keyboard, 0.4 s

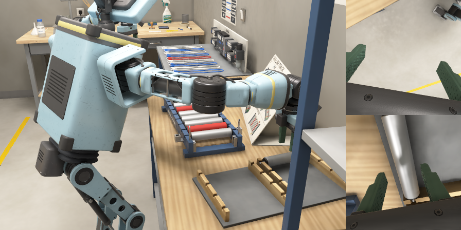R 381 586 1057, -1 100 -1, 30 0 -95, 52. L -244 417 1825, 0 100 0, -53 0 -85, 110. Base. Camera 682, -1 41 91, 100 2 0

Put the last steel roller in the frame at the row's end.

R> d1 f2
